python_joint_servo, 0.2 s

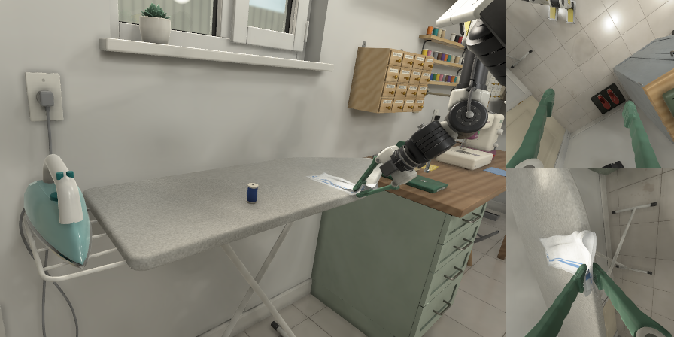R joints 66 119 -134 133 45 -30 4, 145 -685 894, 46 -44 -77, -56 53 -64, 2. L joints -5 137 38 110 -71 33 144, 507 401 1149, 0 0 -100, 0 100 0, 124. Torso joints 453. Camera 405 237 1222, 7 -95 -31, -99 -10 9
right.servo_j([1.150, 2.077, -2.335, 2.318, 0.783, -0.532, 0.071])
right.gripper.move(0.002)
left.servo_j([-0.089, 2.385, 0.665, 1.924, -1.232, 0.581, 2.518])
left.gripper.move(0.124)
torso.move(0.453)

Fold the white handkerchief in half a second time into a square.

right.servo_j([1.046, 2.122, -2.169, 2.324, 0.606, -0.511, 0.213])
right.gripper.move(0.000)
left.servo_j([-0.090, 2.385, 0.664, 1.922, -1.231, 0.581, 2.516])
